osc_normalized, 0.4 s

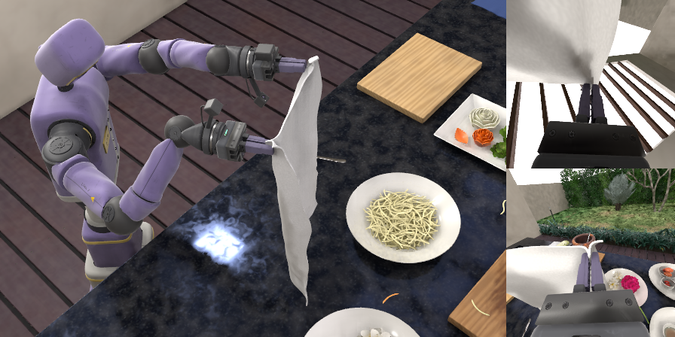R 496 -329 533, 95 -31 0, -31 -95 0, 2. L 570 -116 546, 94 -31 10, 32 95 0, 2. Camera 503 -1168 1440, -3 66 -75, 100 -3 -6

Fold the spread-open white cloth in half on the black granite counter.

[-0.083, 0.096, -0.265, 0.052, 0.187, -0.007, 1.00, -0.097, 0.104, -0.256, 0.054, 0.177, 0.000, 0.88]
